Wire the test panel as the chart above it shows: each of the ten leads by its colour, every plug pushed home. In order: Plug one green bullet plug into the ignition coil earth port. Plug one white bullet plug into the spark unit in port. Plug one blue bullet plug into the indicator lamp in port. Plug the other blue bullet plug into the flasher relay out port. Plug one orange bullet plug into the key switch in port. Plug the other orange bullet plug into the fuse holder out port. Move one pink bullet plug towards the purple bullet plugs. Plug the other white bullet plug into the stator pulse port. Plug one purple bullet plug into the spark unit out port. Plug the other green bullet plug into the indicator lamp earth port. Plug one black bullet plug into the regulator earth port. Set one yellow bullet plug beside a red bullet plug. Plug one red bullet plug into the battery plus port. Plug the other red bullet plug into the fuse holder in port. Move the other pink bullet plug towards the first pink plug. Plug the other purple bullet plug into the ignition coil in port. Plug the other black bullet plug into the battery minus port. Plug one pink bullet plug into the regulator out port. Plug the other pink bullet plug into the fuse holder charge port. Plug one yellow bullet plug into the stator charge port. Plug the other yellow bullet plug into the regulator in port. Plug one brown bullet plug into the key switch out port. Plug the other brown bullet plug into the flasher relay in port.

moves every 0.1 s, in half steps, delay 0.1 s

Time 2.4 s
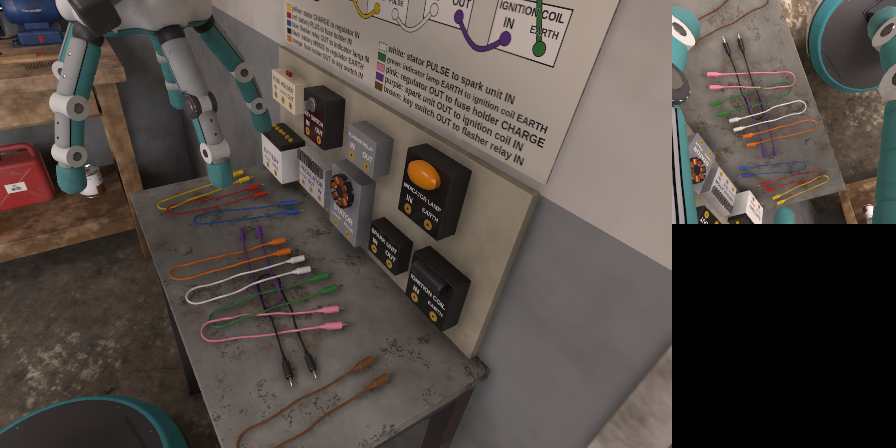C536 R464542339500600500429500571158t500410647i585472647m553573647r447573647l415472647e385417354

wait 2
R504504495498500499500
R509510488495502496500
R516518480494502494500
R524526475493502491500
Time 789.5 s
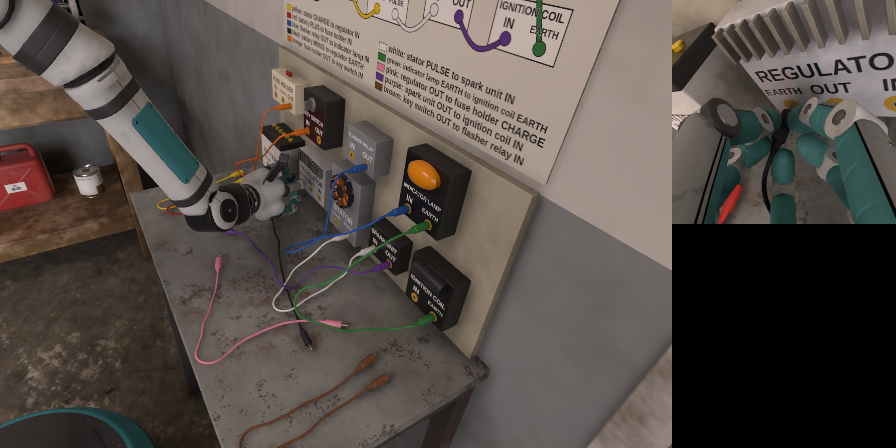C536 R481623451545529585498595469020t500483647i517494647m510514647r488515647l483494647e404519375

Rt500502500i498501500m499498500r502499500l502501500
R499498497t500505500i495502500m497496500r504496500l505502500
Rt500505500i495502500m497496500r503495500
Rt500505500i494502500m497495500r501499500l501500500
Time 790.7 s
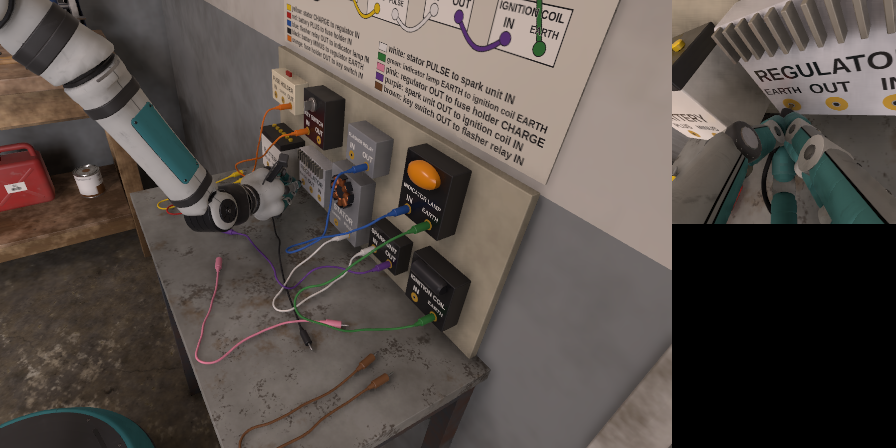C536 R481623451545529585498595469006t500492649i510498652m503508651r490514647l484494647e404518375

Rt500510493i483504492m493485493r507490495l511504495
Ri482503491m493485492l511504495
hold
hold
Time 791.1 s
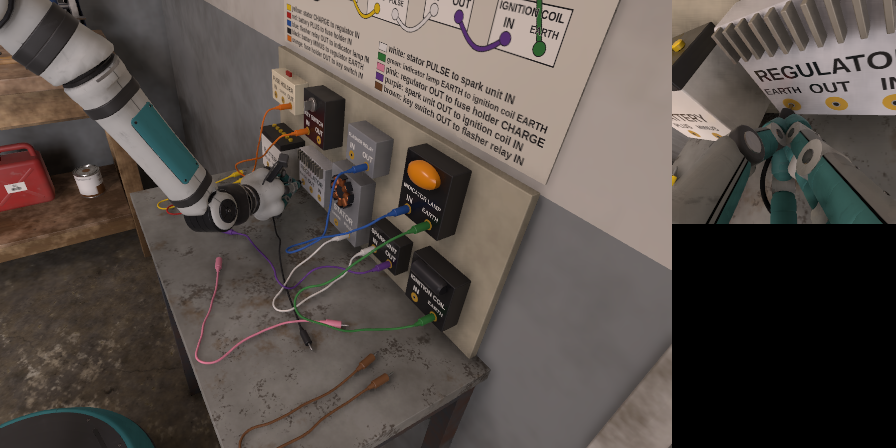C536 R480623451545529585498595469003t500494648i509499651m501507650r491512647l487494647e404518375

R500496500499498502500l509505495
R502496501499496504500
R504496499i483504492
R506496502
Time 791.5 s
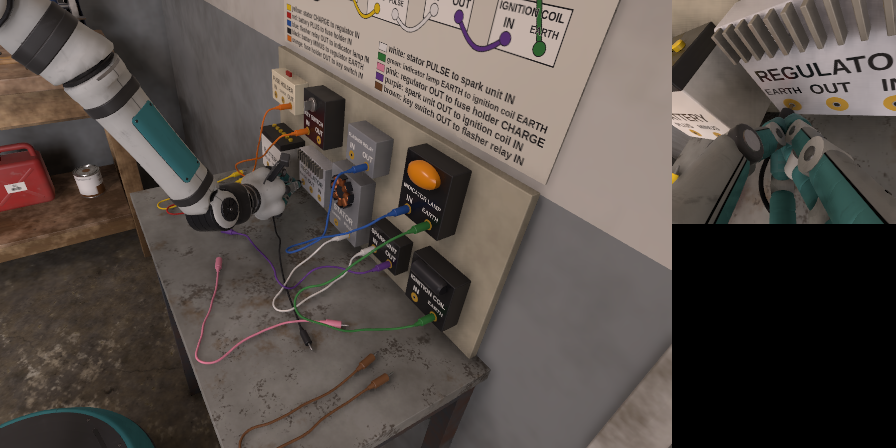C536 R481623451543530585497595468002t500494648i510499651m501506650r490511647l487494647e404518375

R508496503500500500500
R509496503
R511496504
R511496506t500510494i481504491m494487493r508492494l511506494
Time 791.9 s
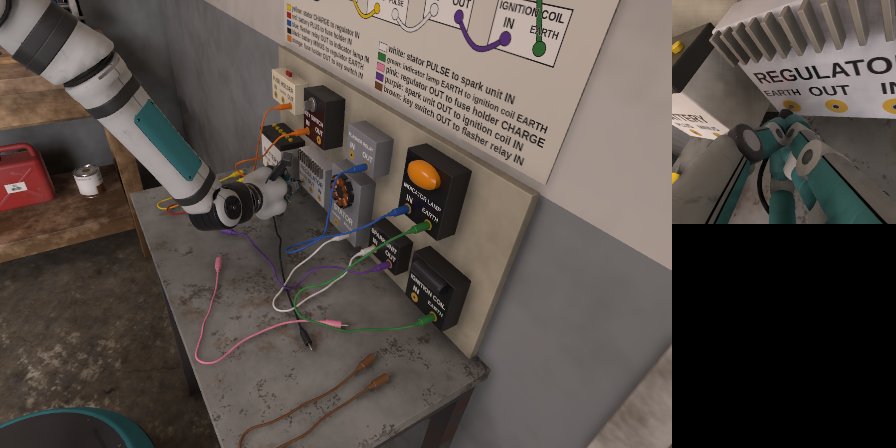C536 R481623451542531585497595468002t500494648i509499651m500506649r490511647l487494647e404518375

R512498507t500509495i483503492m496488494r505494496l510505495
R514496507t500510494i482503491m496487493r506493495l511505494
R514496507t500511494i481503491m495486493r507492494l513506493
R516496510i480503490m495485492r508490494l514506492
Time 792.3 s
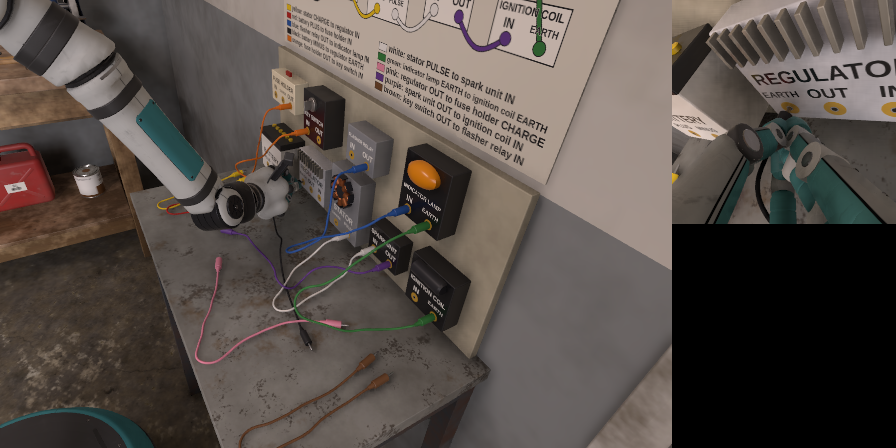C536 R482623451542531585497594467001t500494648i509501651m498506649r491511647l486494648e404519375

Rt500512493i478503489m494484491r508489493l515507491
hold
hold
Ri479503489
R512496507
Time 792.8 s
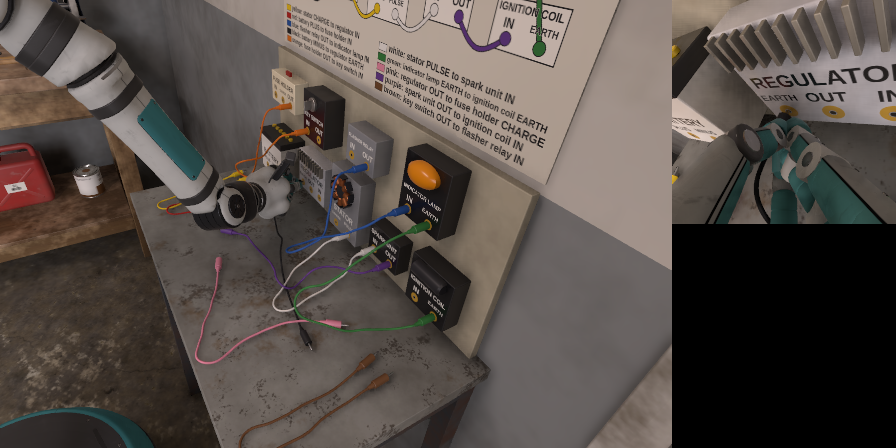C536 R482623451542531585497594467001t500495648i508501651m497506649r492511647l485493648e404519375

hold
hold
hold
R512498507
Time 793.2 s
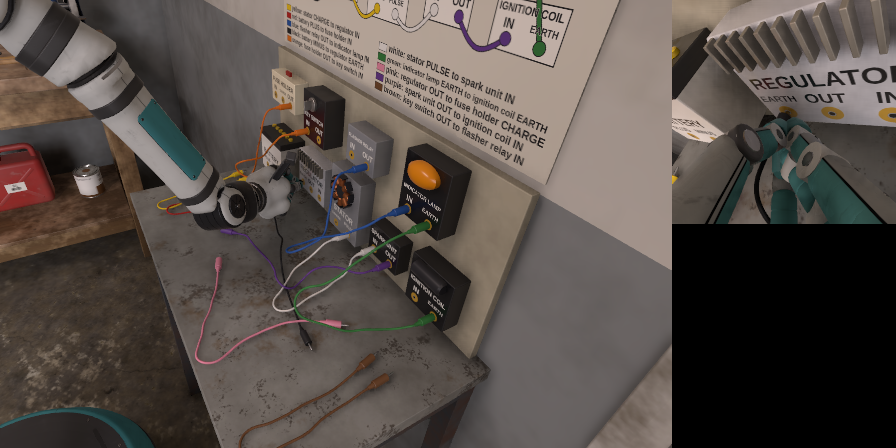C536 R482623451542531585497595467001t500495648i508501651m497506649r492511647l485493648e404519375

R515498505
hold
hold
hold
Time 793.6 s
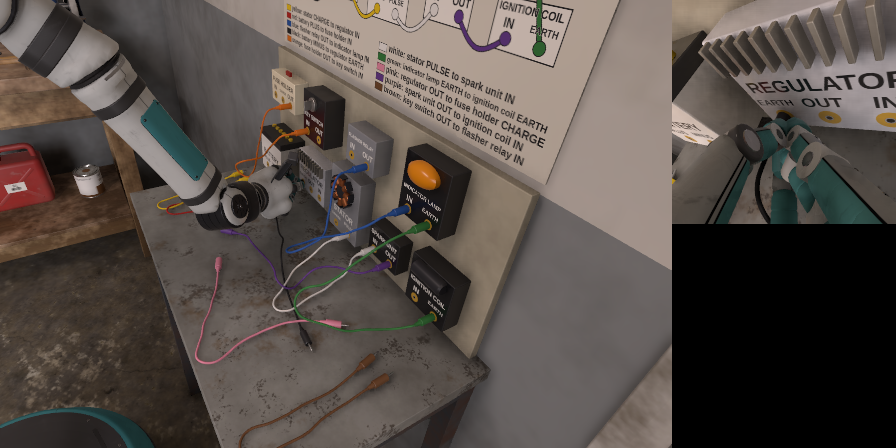C536 R483623452542531585497595468000t500495648i508501651m498505649r492511647l485493648e405519375

hold
R504498501
R500498500
R496496499
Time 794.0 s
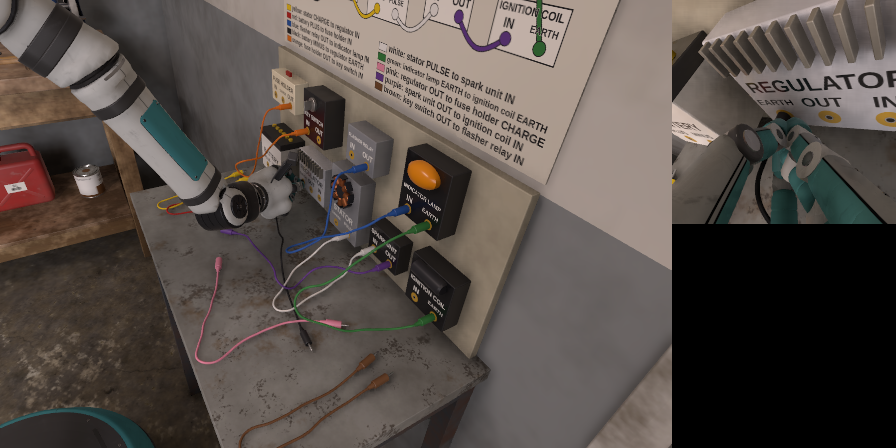C536 R483623452542531585497595468000t500495648i508501651m498505649r493511647l486493648e405519375

R493496495
hold
Rm494484491
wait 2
Rt500510494i481503491m495487493r506490494l512507493
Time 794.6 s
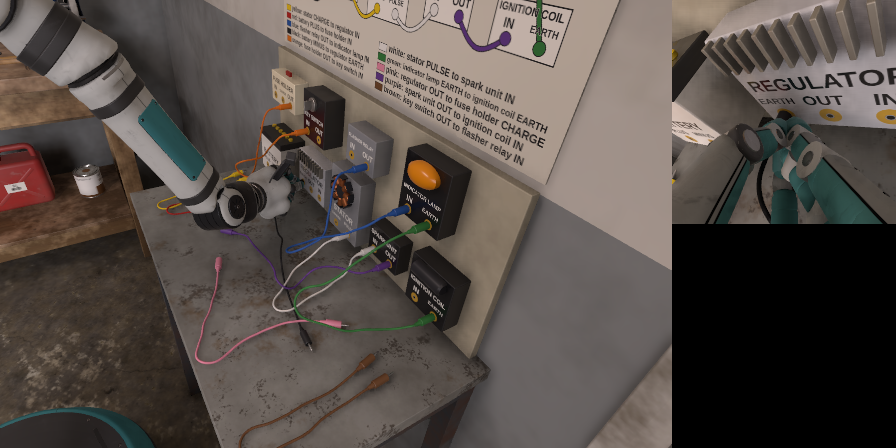C536 R483623451543530585497595468000t500494648i509501651m498505649r493511647l487493647e404519375

R493496495t500506496i487501493m498492496r505492496l511507495
R493496491t500497498i498497496m507504500r502497499l504505498
R492494487t500498499i501496498r503495500l505505499
R494492481t500496499i504496498m509507500r501498499l501502499
R494490476t500494500i503497496m508506499r500501499l499501499
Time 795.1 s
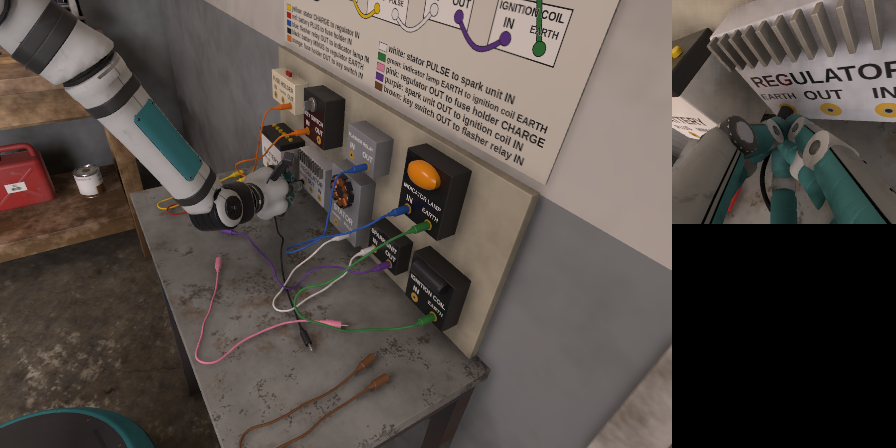C536 R482622450543530585497595468002t500492647i511499651m500506648r492511648l487495648e403518374

R491488473t500491500i505497497m508507499r497505499l495499499
R487488472498498499500t500489500i508497498m507508499r495508499l492498499
R479480465494492498500t500491500i508497500m506508500r495508500l492498500
R467472461489488494500i506498500
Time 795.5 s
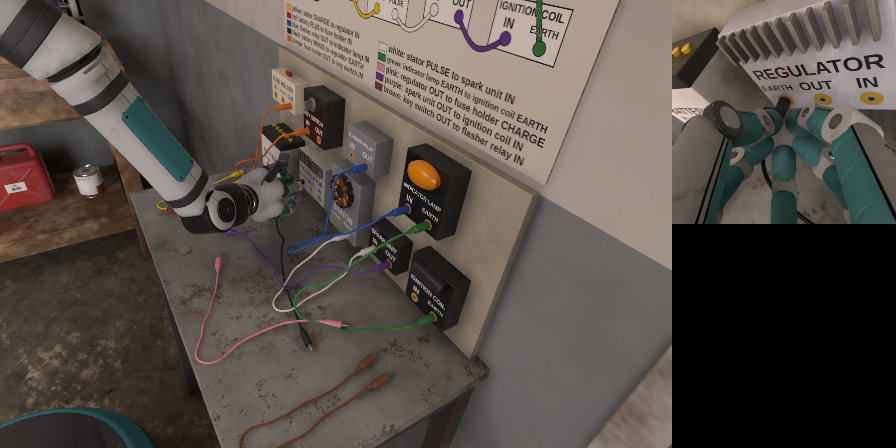C536 R480620445543531585497594467018t500483647i516495647m510513647r490513647l484495647e402515371

R459468462484490492500r498503500l497499500
R451472465481496493500
R446474468479502493500
R443476469478504490500
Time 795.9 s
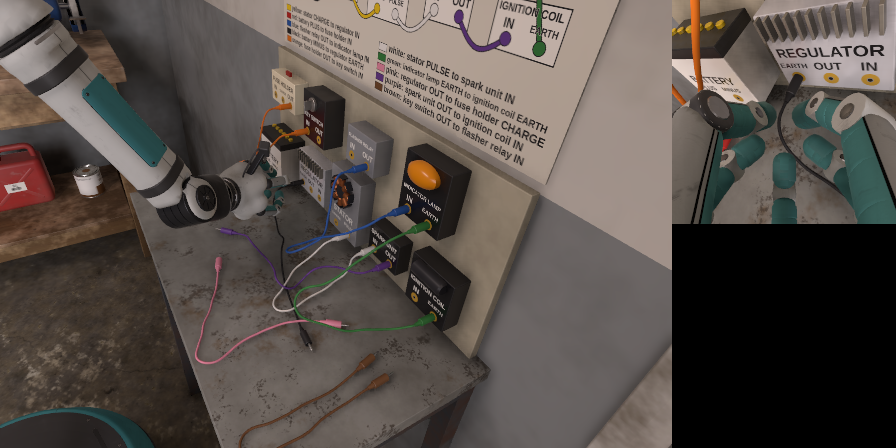C536 R471614436539538584504590457030t500477647i522493647m513519647r487519646l478493647e392507365

R443476471478504490500
R443476475478504490500
R442478490480500491500
R442482507480496491500
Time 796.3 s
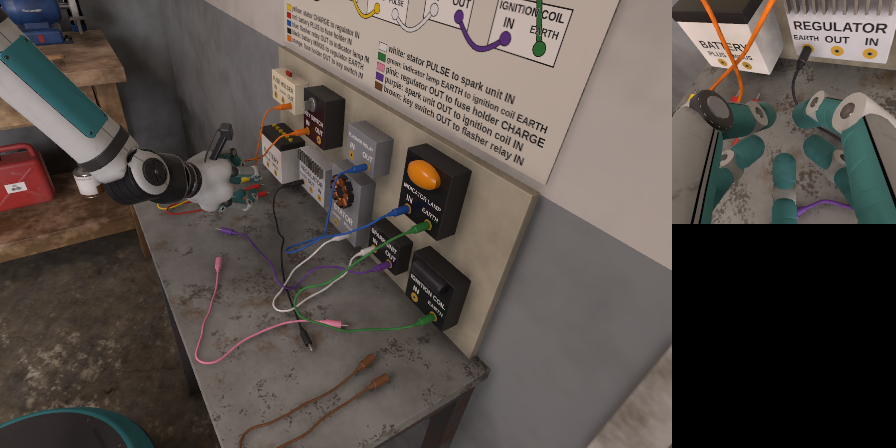C536 R459610430545548575509581443030t500477647i522493647m513519647r487519646l478493647e374498360

R448486526480492491500
R450490539481490489500
R450490544483488489500
R450490544482486491500t500498500i501499500m501501500r499501500l499500500
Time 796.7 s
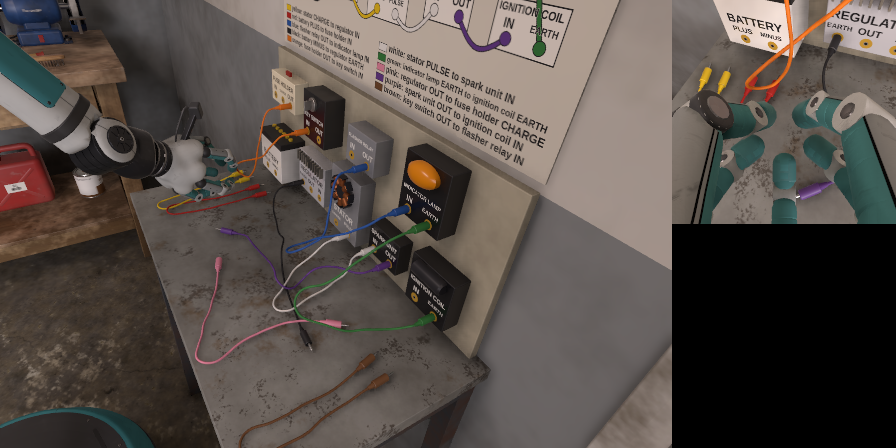C536 R447607435546555570518571432030t500477647i522493647m513519647r487519646l478493647e362495358

R458494546482486491500t500496500i503499500m502503500r498503500l497499500
R465500549482486491500
R478510554481488493500
R489516560481490495500
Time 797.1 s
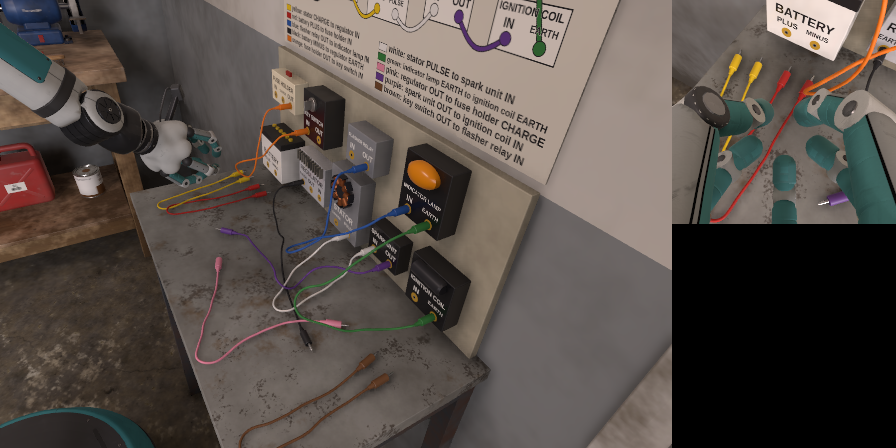C536 R437606445543562566530559425035t500474647i524492647m515521647r485521646l476492647e357494358

R492520563480490497500
R493520561481490495500
R492520557481490495500
R495522556482492496500
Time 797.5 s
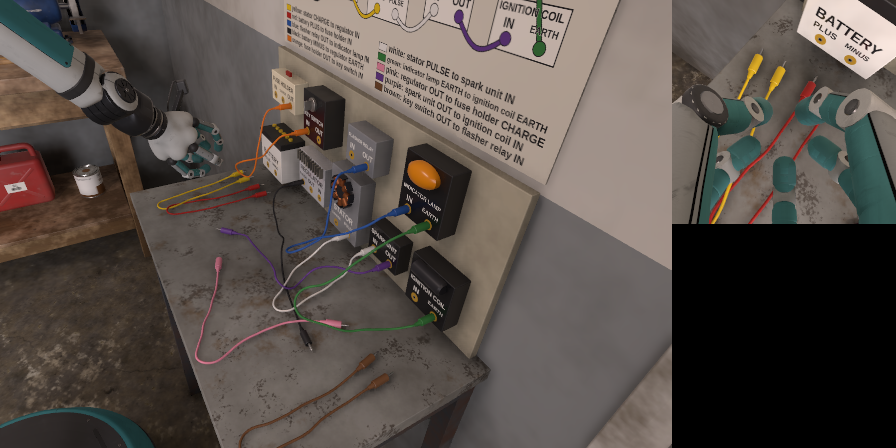C536 R435611459541570558538545419037t500473647i525492647m515522647r485522646l475492647e362496366

R512524549482496496500
R529526542482500496500
R541526540482502496500
R543526539482502498500
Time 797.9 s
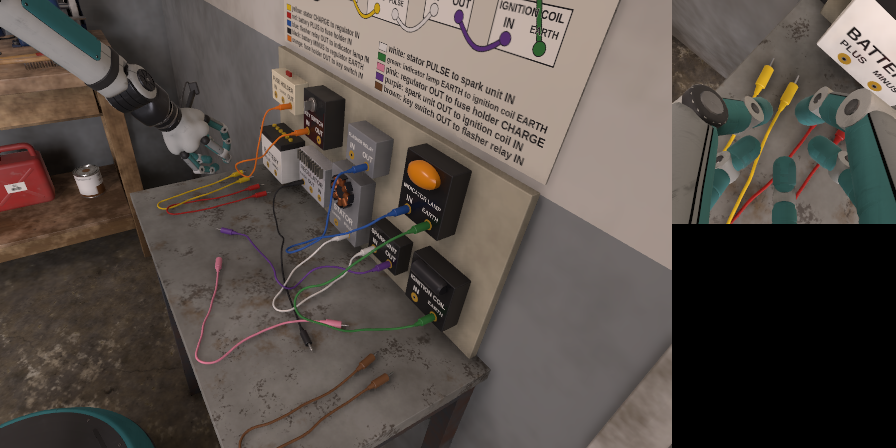C536 R438617470541577549542532415037t500473647i525492647m515522647r485522646l475492647e368500378

R540524536484502498500
R535520532488502498500
R525512524490502498500
R516508514
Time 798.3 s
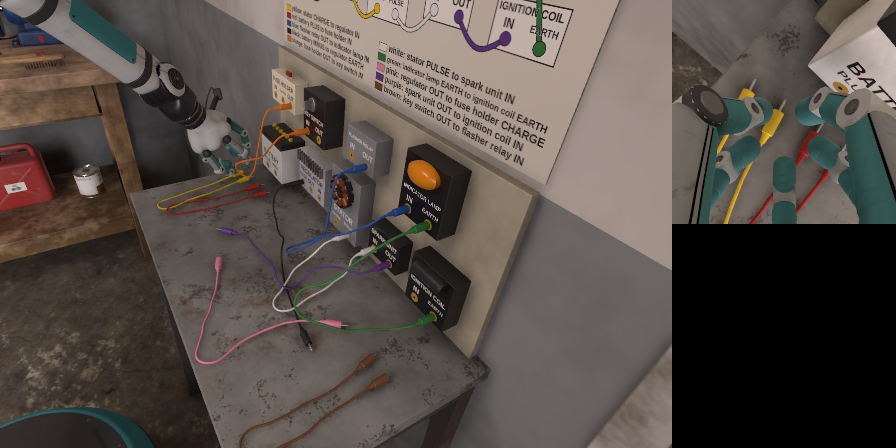C536 R447623479543582538541521411037t500473647i525492647m515522647r485522646l475492647e375508389

R508502507498500499500
hold
hold
R499498497
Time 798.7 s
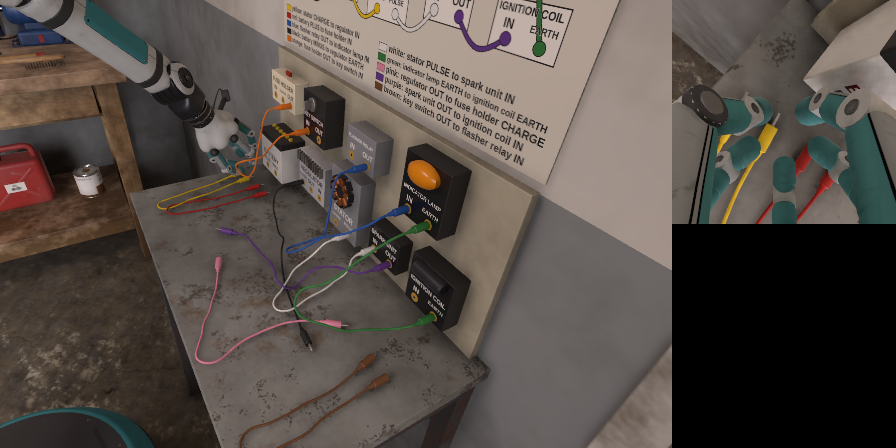C536 R449624481543583536540518410037t500473647i525492647m515522647r485522646l475492647e376510392

hold
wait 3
R501498496
hold
R501496496
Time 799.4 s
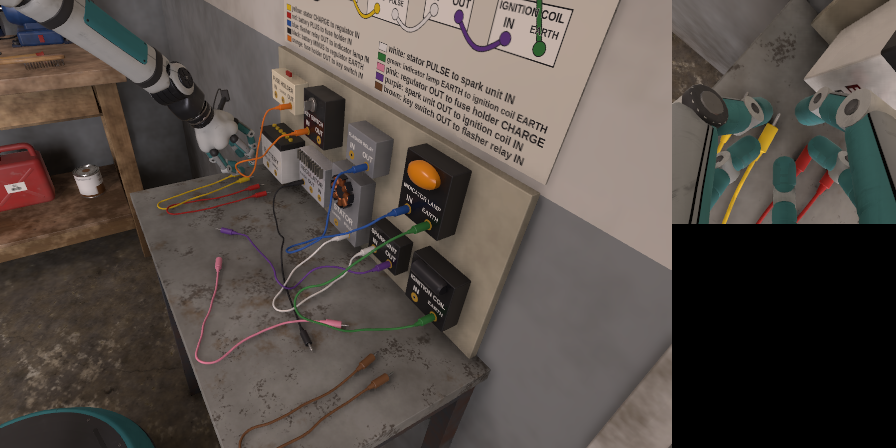C536 R449624481543583536540518410037t500473647i525492647m515522647r485522646l475492647e376510392

hold
hold
R501500498t500501500i499500500m500499500r500499500l501500500
R501504498
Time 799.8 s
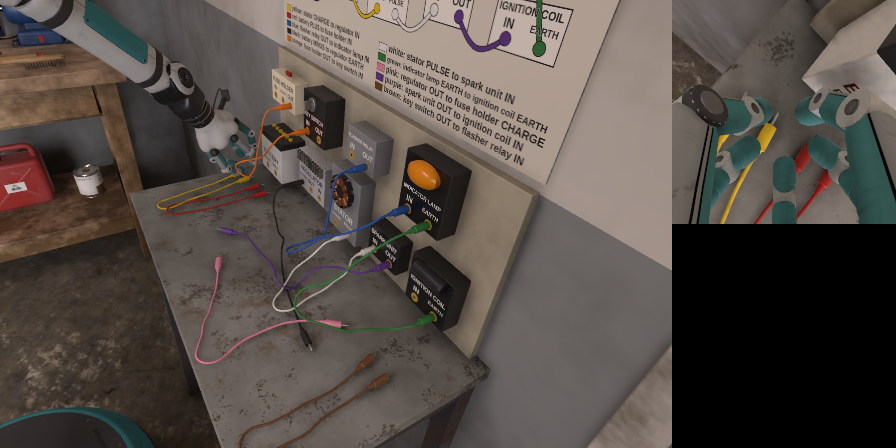C536 R449624481543583536540518410037t500473647i525492647m515522647r485522646l475492647e376510392

R503508499
R503510499
R503510499
R501508498497500501500
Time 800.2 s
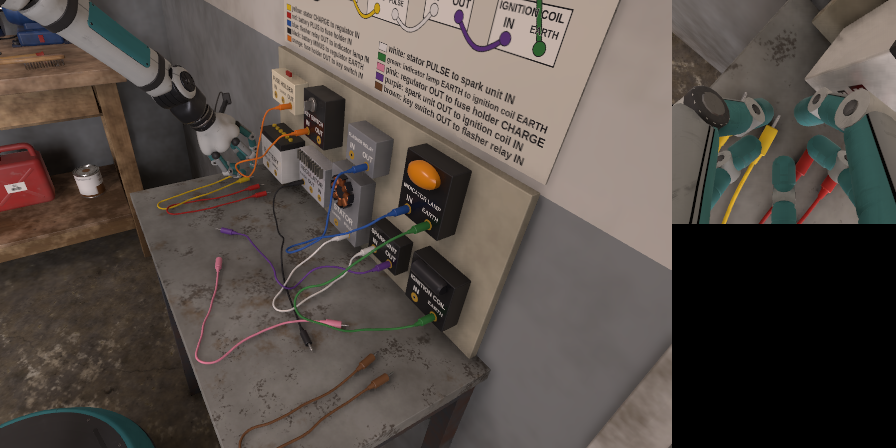C536 R450626481543583536540518410036t500474647i524492647m515521647r485521646l476492647e377511393

R501508498
R503510499
R503510497
R503510497
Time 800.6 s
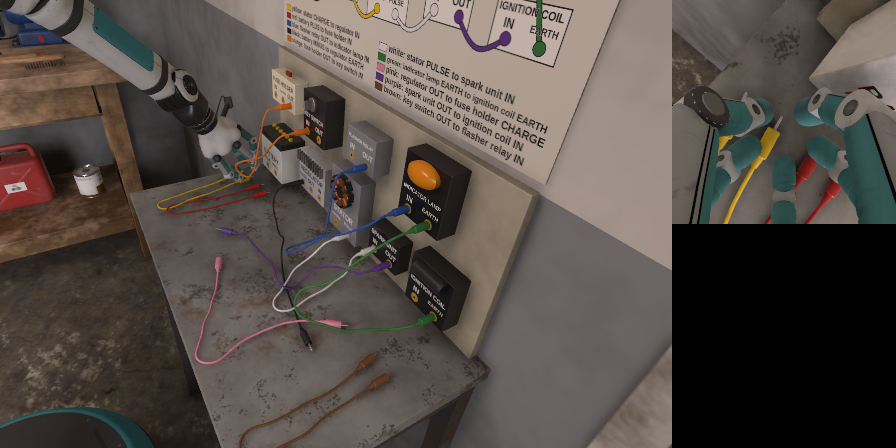C536 R450629481543584535540517410036t500474647i524492647m515521647r485521646l476492647e378512394

R501508496
R501508498
R501508498
R501508498
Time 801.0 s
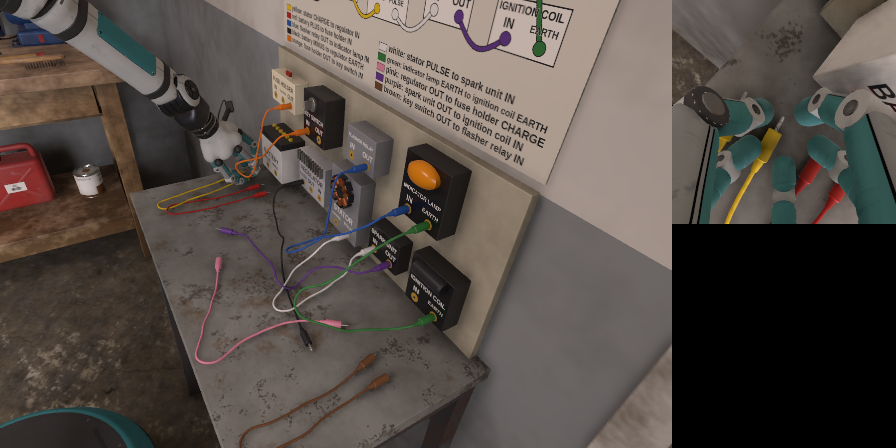C536 R451631481543584535540517410036t500474647i524492647m515521647r485521646l476492647e379513395

R501508498
R501506498
R499504497
R499504497
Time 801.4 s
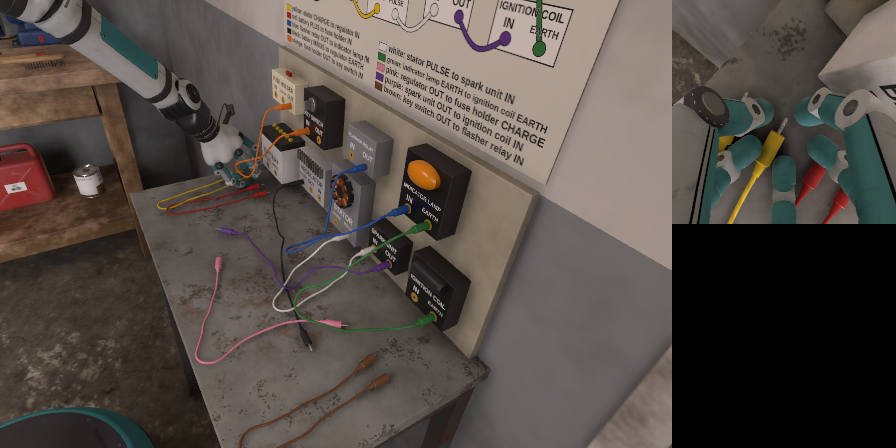C536 R451633481543584535540517410036t500474647i524492647m515521647r485521646l476492647e380514396

Rl499500500
R501504498r499500501
hold
Rl497500501
Rr497501502
Rl496500502
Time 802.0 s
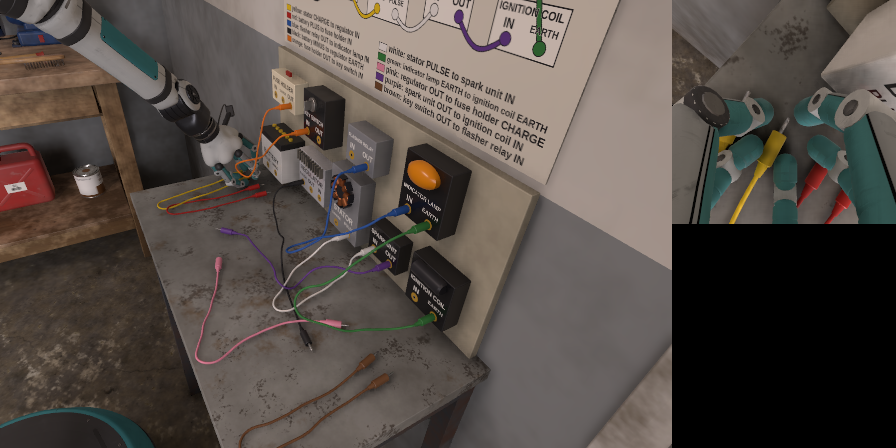C536 R450634481543584535540517410034t500474647i524492647m515521647r487520646l478492646e380514396

Rt500501500i498500500m499499500r498500502l497501502
R501504498t500505500i495502500m497496500r501497501l502502501
Rt500508500i492503500m495493500r502496500l505503501
R501504498t500508500i495502500m496495500r502495500l508503501
Ri494502500m496495500r499500501l498500501
